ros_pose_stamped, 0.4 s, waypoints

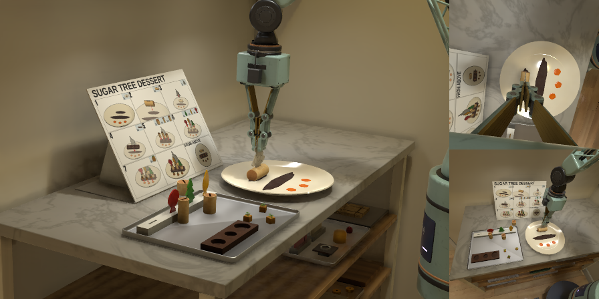R 603 -12 108, 1 1 -100, -91 41 0, 1. Base. Camera 583 1933 608, 6 -96 -26, -100 -7 4
pose: {position: {x: 0.6025, y: -0.0117, z: 0.1078}, orientation: {x: -0.542, y: 0.840, z: 0.002, w: 0.004}}
gripper: {position: 0.0012}
base: {forward: 0.0000, left: 0.0000, turn_left: 0.000}

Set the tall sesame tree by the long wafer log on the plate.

pose: {position: {x: 0.6026, y: -0.0104, z: 0.1056}, orientation: {x: -0.542, y: 0.840, z: 0.001, w: 0.005}}
gripper: {position: 0.0000}
base: {forward: -0.0002, left: 0.0000, turn_left: 0.000}
